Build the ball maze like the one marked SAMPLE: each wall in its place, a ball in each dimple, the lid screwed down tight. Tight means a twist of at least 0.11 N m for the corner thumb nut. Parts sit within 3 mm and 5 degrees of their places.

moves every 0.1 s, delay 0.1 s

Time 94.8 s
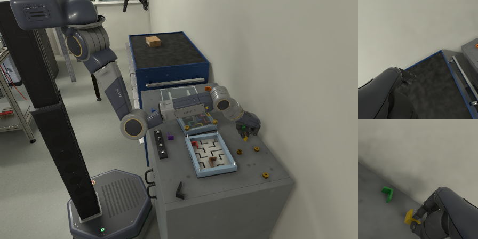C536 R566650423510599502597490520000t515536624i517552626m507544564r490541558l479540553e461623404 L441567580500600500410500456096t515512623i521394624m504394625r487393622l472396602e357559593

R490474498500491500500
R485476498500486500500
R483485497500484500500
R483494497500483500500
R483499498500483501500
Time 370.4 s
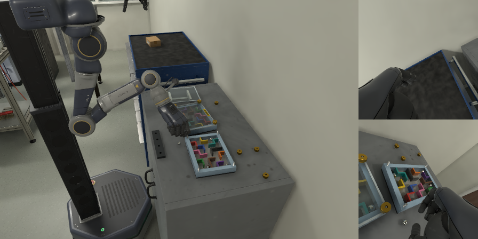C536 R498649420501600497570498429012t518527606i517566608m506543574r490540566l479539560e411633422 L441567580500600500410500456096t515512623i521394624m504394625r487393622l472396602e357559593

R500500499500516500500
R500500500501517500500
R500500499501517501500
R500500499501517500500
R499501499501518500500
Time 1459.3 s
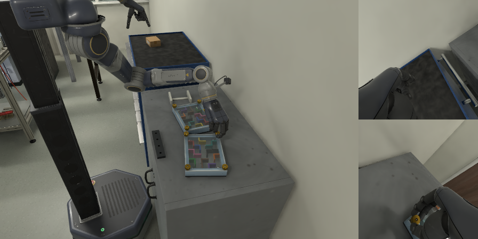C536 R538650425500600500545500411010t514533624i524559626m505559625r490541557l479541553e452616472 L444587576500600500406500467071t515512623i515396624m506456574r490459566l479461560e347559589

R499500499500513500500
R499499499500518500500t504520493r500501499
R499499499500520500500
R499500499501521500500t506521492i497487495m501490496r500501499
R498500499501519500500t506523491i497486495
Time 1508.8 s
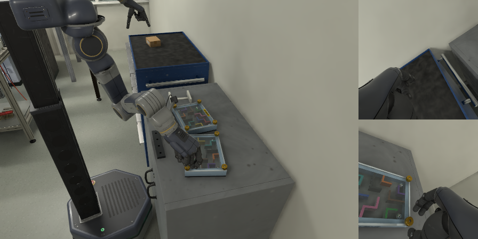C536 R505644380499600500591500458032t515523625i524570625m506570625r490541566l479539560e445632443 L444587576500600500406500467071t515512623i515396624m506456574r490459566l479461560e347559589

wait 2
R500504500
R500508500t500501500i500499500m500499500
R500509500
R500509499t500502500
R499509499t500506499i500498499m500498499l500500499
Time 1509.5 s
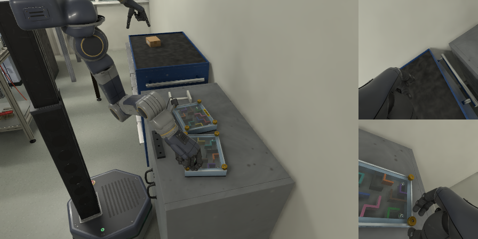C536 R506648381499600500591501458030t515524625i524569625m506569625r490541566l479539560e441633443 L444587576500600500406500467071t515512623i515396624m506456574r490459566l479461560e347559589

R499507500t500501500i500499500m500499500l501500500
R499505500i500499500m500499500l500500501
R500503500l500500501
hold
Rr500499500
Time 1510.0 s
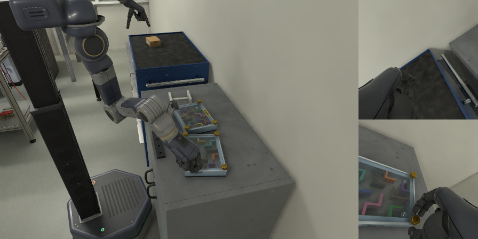C536 R506650381500600500591500458027t515526625i524568625m506568625r490540566l479539560e437633441 L444587576500600500406500467071t515512623i515396624m506456574r490459566l479461560e347559589

hold
R499500499
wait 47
Rt500506500i500496500m500495500
hold
Rt500506500i500496500m500495500
Rt500505500i500495500m500495500
Rt500500499m500495500
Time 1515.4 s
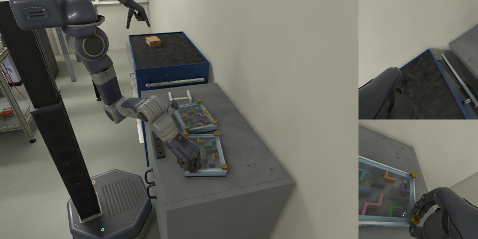C536 R506650381499600500591500458018t515531625i524564625m506563625r490540566l479539560e437633441 L444587576500600500406500467071t515512623i515396624m506456574r490459566l479461560e347559589

Ri500495500m500499500
Rt500503499i500499500m500498499
Rt502516496i499495498m500493497r500501498l500500498
Rt503526491i498490496m499488495r500500497
Rt502523492i498491496m499489495r500500497l501500497
Rr500500497
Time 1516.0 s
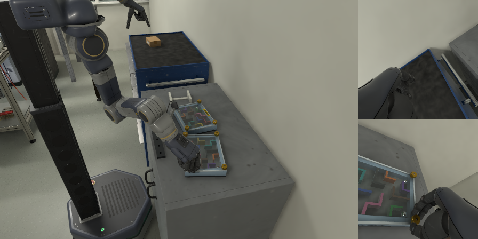C536 R506650381499600500591500458011t514534624i524560625m505560625r490540563l479539557e437633441 L444587576500600500406500467071t515512623i515396624m506456574r490459566l479461560e347559589

Rr500500497l501501497
Rt503522492i498490497r500500497
Rr500500497l500500498
Rr500501497l500500498
Rt504523491i498489496l500500498
R500500499500503499500t504524491m500489495r500501498l500501498e499500503
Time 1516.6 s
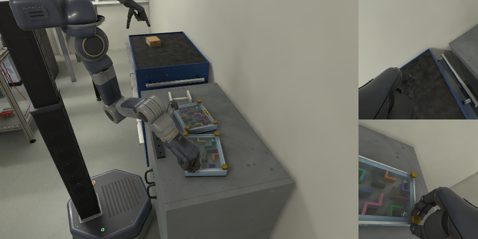C536 R506650381499600500591500458011t514534624i523560625m505560625r490541559l479540554e437633441 L444587576500600500406500467071t515512623i515396624m506456574r490459566l479461560e347558589

R500500499500508499500t504525490r500501498l500501498e497500504
R500500499500513500500t504528488i498487495m500488494
R500500499500517500500t505530487i498486495m500487494r500501499l500501499
R500500499500519500500m500486493r499502499
R500500498500520500500i497488495
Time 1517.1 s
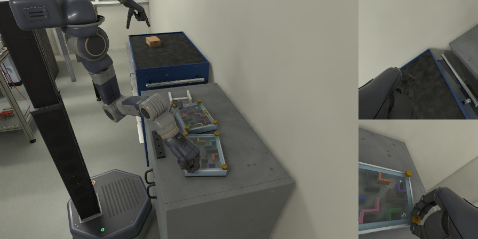C536 R506650381500600500580500440010t514534624i524558625m506560625r490542556l478541551e436633445 L444587576500600500406500467071t515512623i515396624m506456574r490459566l479461560e347559589

R499500498500518500500
R499500499500513500500
R499500499500508500500t508527489i498490496m499487494
Rt509530487i498488495m498485492
hold
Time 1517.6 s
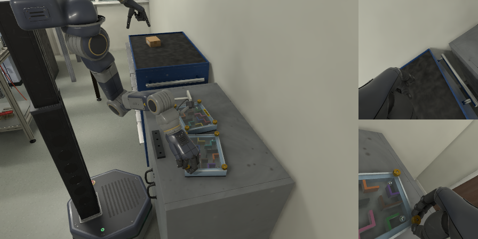C536 R506650381500600500563500423010t511534624i523558625m507561625r490543556l478542551e439631450 L444587576500600500406500467071t515512623i515396624m506456574r490459566l479461560e347559589

Rt509530487
R499500498
hold
hold
Rt508525490i498490496m501488495
Rt503511497i499496499m501495498
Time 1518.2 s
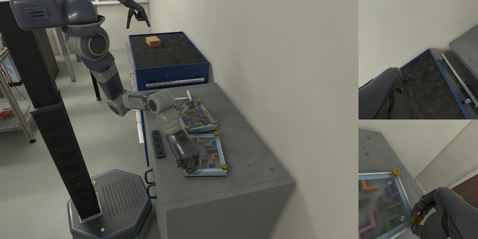C536 R506650381500600500563500422010t513534624i524558625m505560625r490543556l478542551e439631451 L444587576500600500406500467071t515512623i515396624m506456574r490459566l479461560e347559589

Rt500499500i500501500m500501500
Rt499498500i500502500m499502500
Rt500498500i500503500m499503500
Rt500497500i500503500m499504500
Rt501493500i499507500m501506500r500498504l501498502
Rt502494500r500499503l501498503
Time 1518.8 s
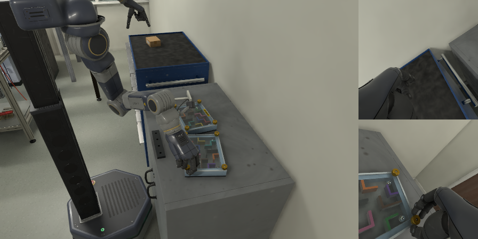C536 R506650381500600500563500422021t513529624i524564625m504565625r490543557l478541552e439631451 L444587576500600500406500467071t515512623i515396624m506456574r490459566l479461560e347559589

Rm502503500r500498507l500498505
Rt501499500r500500504l500499504
Rr500500504
Rr500500502l501500502
Rr500500502
Rr500500502l500500502
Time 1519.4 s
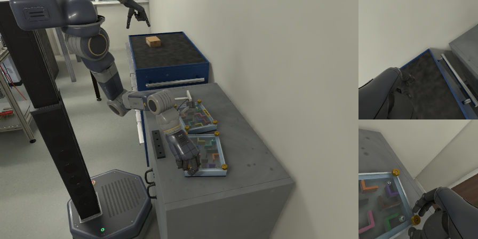C536 R506650381500600500563500422028t514525624i524568625m506568625r490541564l479539558e439631451 L444587576500600500406500467071t515512623i515396624m506456574r490459566l479461560e347559589

hold
Rr500499501
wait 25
R499499499500494500500
R499499498500486500500
R499500498500479500500
R499500498500474500500
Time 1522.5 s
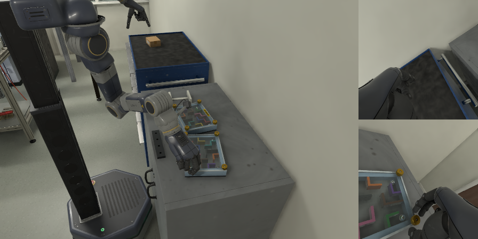C536 R506650381500600500577500436028t514525624i524568625m506568625r490540566l478539559e436633445 L444587576500600500406500467071t515512623i515396624m506456574r490459566l479461560e347559589

R499500498500477500500
R499500499500483500500
R499500500500491500500
hold
hold
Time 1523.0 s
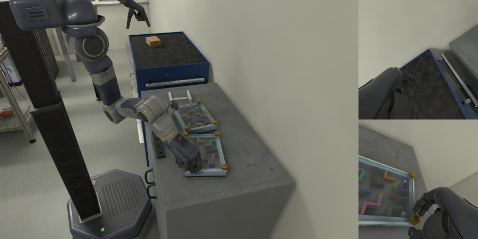C536 R506650381500600499591500458028t514525624i524568625m506568625r490540566l478539559e437634441 L444587576500600500406500467071t515512623i515396624m506456574r490459566l479461560e347559589

hold
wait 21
Rt501505500i500497500m500496500
hold
Rt500505500i500497500m500496500
Rt500504500i500497500m500496500
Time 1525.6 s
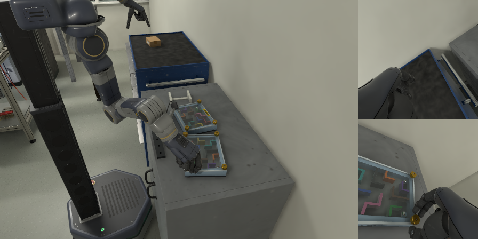C536 R506650381500600500591500458022t515528624i524566625m506565625r490540566l478539559e437634441 L444587576500600500406500467071t515512623i515396624m506456574r490459566l479461560e347559589

Rt500504500i500497500m500496500
Rt500504500i500496500m500496500
Rt500499500i500496500m500496500
Ri500498500m501500500
Rt501511497i499497499m500496498r500500499
Rt502523492i498491497m500491495r500500497l501501498
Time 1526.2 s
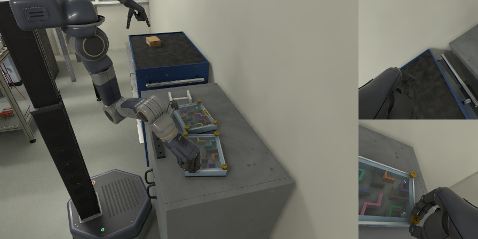C536 R506650381500600500591500458015t515531624i524561625m506561625r490540566l478539559e437634441 L444587576500600500406500467071t515512623i515396624m506456574r490459566l479461560e347559589

Rt504531487i498487495m499486493
Ri498486494r500500497l501501497
Rt503529488r500500497
Rl500500498
Rr500500497l500500498
hold
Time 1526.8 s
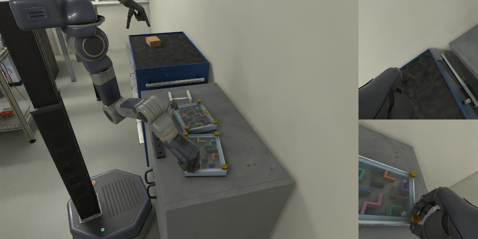C536 R505650381500600500591500458010t515534624i524561625m506558624r490540560l479540555e436634441 L444587576500600500406500467071t515512623i515396624m506456574r490459566l479461560e347559589

Rt503529487m500489495r500501497l500501498
hold
Ri497486495r500501498l500501498
hold
R500500500500502499500
R501500500501506499500i498485494r500501499l500501499
R501500499501510500500e501498507
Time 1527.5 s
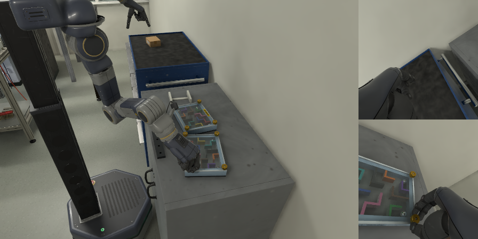C536 R505650381500600499590500456010t515535624i523561625m506558624r490541557l478541552e435634441 L444587576500600500406500467071t515512623i515396624m506456574r490459566l479461560e347559589

R501500499500515500500e502497511
R500500500500519500500
R500500500500520500500
R500500499500518500500
R500499499500515500500t509528487i497487495m499486493r500501499
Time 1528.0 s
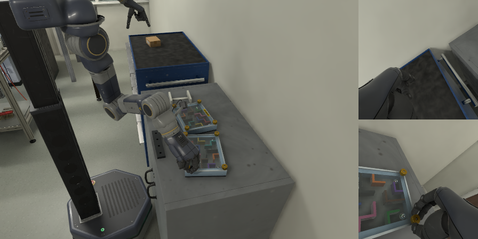C536 R506650381500600500574500433009t511535624i525560624m507559625r490542556l478542551e437632446 L444587576500600500406500467071t515512623i515396624m506456574r490459566l479461560e347558589

R500499499500510500500
hold
R500500499500501500500t512528487
hold
hold
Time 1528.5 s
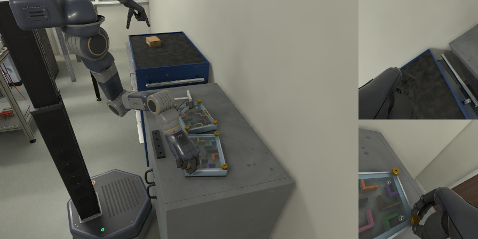C536 R506650381500600500563500423009t510535623i525559624m507559625r490543556l478542551e439631450 L444587576500600500406500467071t515512623i515396624m506456574r490459566l479461560e347558589

hold
Rt513529488i496487495
hold
Rt507515495i498493498m499493497
R500499500t499500500i501499500m500501500
Rt499499499i501501499m500502500
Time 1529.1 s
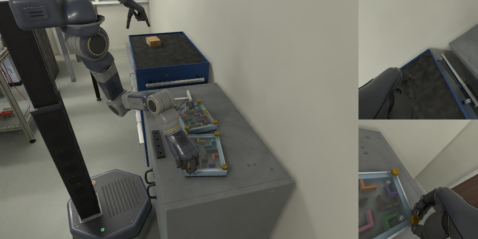C536 R506650381500600500563500423011t511534624i524561625m507559625r490543556l478542551e439631450 L444587576500600500406500467071t515512623i515396624m506456574r490459566l479461560e347558589

R500500500t499498499i501502499m500503500
Rt500497500i500503500m500503500
Rt502493500i500507501m500507500r500499502l500499501
Rt503493501i499505501r500498506l501498504
Rt504496501r500499504l500499503
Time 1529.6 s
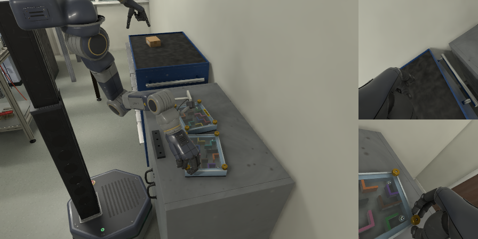C536 R506650381500600500563500423025t512526624i525567625m507567625r490542558l478541552e439631450 L444587576500600500406500467071t515512623i515396624m506456574r490459566l479461560e347558589

Rr500497504l501498505
Ri500501500r500499505l500500503
Rm500500501l500500503
Rr500501503l500500502
Rr500500502
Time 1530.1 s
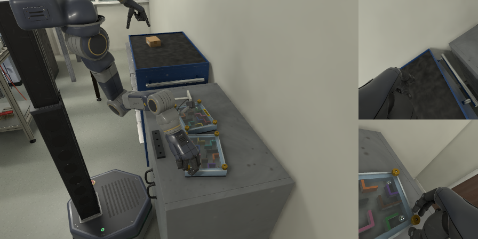C536 R506650381500600500563500423028t514525625i524568625m507568626r490540566l478540558e439631450 L444587576500600500406500467071t515512623i515396624m506456574r490459566l479461560e347558589

Rl501499502
Rt501500500
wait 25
R499496499
R499491499t500499500i499501500m500501500
R500486499
R499482498t500496500i500504500m500504500
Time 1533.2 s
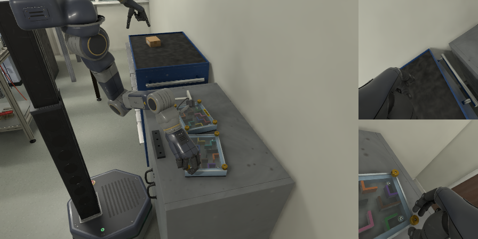C536 R506648381500600500563500423029t515525625i524569625m507569626r490540566l479539560e442630451 L444587576500600500406500467071t515512623i515396624m506456574r490459566l479461560e347558589

R498478498
R496474497500498500500t500497500i500503500m499503500
R492470495500495500500t500491500i500509500m499509500
R487466492500492500500t500497500i500503500m500503500
R483466489500489500500t500490500i500509500m500510500
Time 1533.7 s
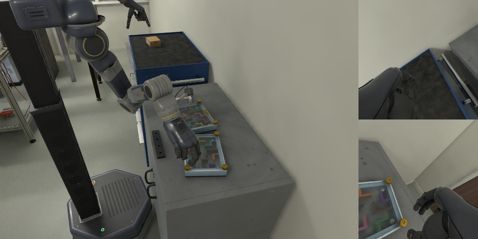C536 R504633380500600500567500426044t515518625i524577625m506577626r490540566l479539560e455627450 L444587576500600500406500467071t515512623i515396624m506456574r490459566l479461560e347559589

R481468487500487500500t500497500i500502500m500502500
R479470487500485500500t500490500i500510500m500510500
R479473487500485500500t500498500i500502500m500502500
R482480489500488500500t500491500i500509500m500509500
R486486491501490500500t500485500i500515500m500515500e525484479
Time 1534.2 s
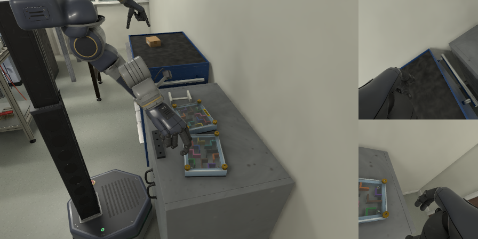C536 R494618374500600499582499443060t515509625i524585625m506585626r490540566l479539560e471620439 L444587576500600500406500467071t515512623i515396624m506456574r490459566l479461560e347559589

R487487491500492500500t500481499i500516500m500519499e533472488
R487487492500493501500t500496499i500504500m500502499e548448498
R486485493501491501500t500496500i500504500m500504500e555426497
R484482493501488501500t500495499i500506499m500506500e547416488
R486486494500491501500e527437486
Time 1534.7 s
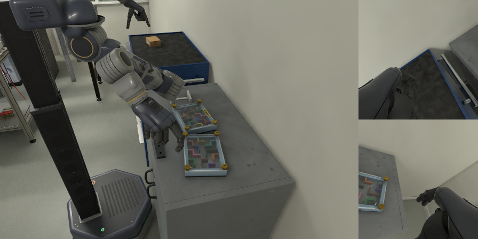C536 R486609369500600500592500460092t515493625i524601626m506600626r490540566l479539560e498588430 L445587576500600500406500467071t515512623i515396624m506456574r490459566l479461560e347558589

R493494497500495500500i500503499e510473494
hold
hold
Rt501499500
hold
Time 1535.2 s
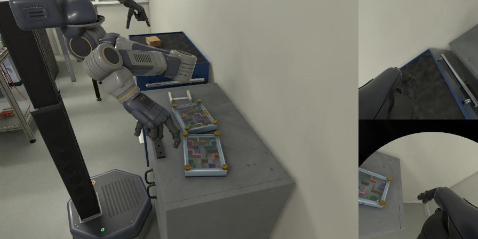C536 R484607368500600500594500466096t515488623i524606624m506606625r490540566l479539560e500581428 L444587576500600500406500467071t515512623i515396624m506456574r490459566l479461560e347558589

hold
hold
hold
hold
hold
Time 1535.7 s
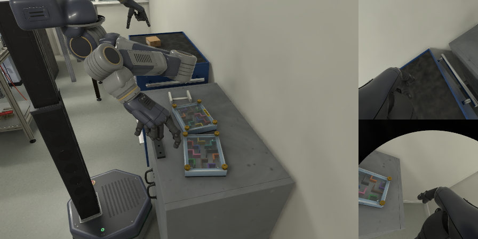C536 R484607368500600500594500466096t515488623i524606624m506606625r490540566l479539560e500581428 L444587576500600500406500467071t515512623i515396624m506456574r490459566l479461560e347559589

hold
hold
hold
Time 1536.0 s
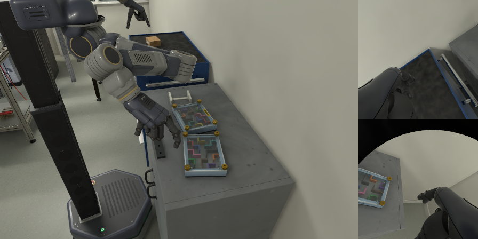C536 R484607368500600500594500466096t515488623i524606624m506606625r490540566l479539560e500581428 L444587576500600500406500467071t515512623i515396624m506456574r490459566l479461560e347559589

hold
hold
hold
hold
hold
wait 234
done
